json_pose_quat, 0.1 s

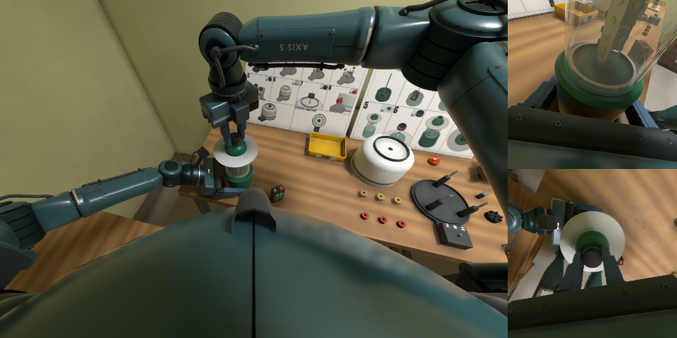R 435 47 211, 0 0 -100, 60 -80 0, 29. L 436 43 24, 17 -91 -38, -98 -19 0, 90. Base. Head 0 55. Camera 101 0 551, 57 0 -82, 0 -100 0
{"right": {"position": [0.435, 0.047, 0.211], "rotation": [0.000, 0.950, 0.314, 0.001], "gripper": 0.029}, "left": {"position": [0.436, 0.043, 0.024], "rotation": [0.357, 0.639, -0.529, 0.430], "gripper": 0.090}, "base": [0.000, 0.000, 0.000], "head": [-0.001, 0.959]}

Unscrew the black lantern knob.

{"right": {"position": [0.435, 0.047, 0.212], "rotation": [0.000, 0.897, 0.441, 0.001], "gripper": 0.000}, "left": {"rotation": [0.357, 0.638, -0.530, 0.429], "gripper": 0.080}}
